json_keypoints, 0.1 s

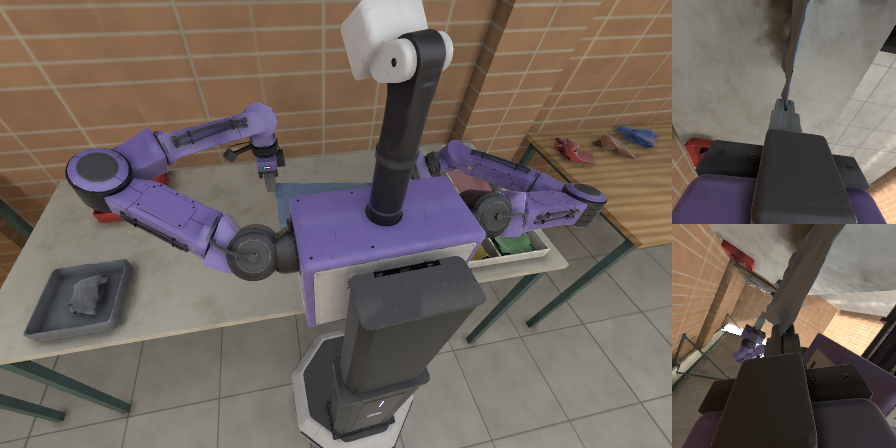R 355 -154 1030, 2 94 -34, -75 -21 -63, 6. L 374 198 1057, 0 0 -100, -100 3 0, 2. Base. Camera -306 190 1667, 63 -17 -76, -23 -97 3
{"right": {"points": [353.0, -267.1, 1070.1, 365.3, -151.4, 1038.2, 345.6, -156.9, 1021.5]}, "left": {"points": [373.5, 198.3, 1176.9, 362.6, 198.6, 1056.9, 384.5, 198.0, 1056.9]}, "base": [0.0, 0.0, 0.000]}

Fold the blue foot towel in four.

{"right": {"points": [368.7, -268.0, 1065.1, 381.7, -152.7, 1031.6, 361.5, -158.7, 1014.3]}, "left": {"points": [388.7, 197.3, 1169.8, 378.9, 197.5, 1049.8, 398.9, 196.9, 1049.8]}, "base": [0.2, 0.0, 0.000]}
